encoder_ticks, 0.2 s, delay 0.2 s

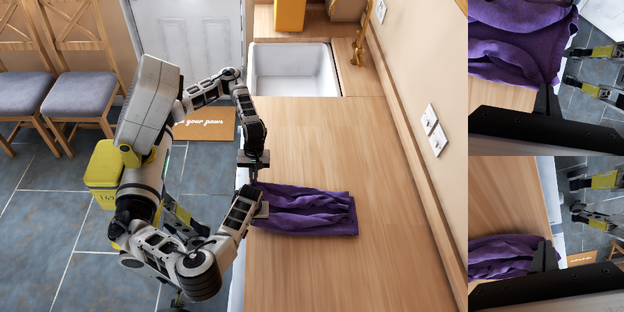R joints 121 36 -120 118 -68 58 -19, 375 -85 994, 0 21 -98, -100 1 0, 2. L joints 94 39 -89 115 97 -80 -15, 383 79 993, 0 -21 -98, -100 1 0, 2. Torso joints 418. Base. Camera 387 -644 1998, -6 64 -77, 100 4 -4
3420,2456,684,3386,1275,2712,1831,2,3116,2496,1033,3354,3155,1135,1875,2,418,0,0,2048

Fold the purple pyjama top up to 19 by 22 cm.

3485,2482,730,3424,1338,2769,1848,0,3180,2509,1073,3399,3230,1091,1918,1,415,0,0,2048
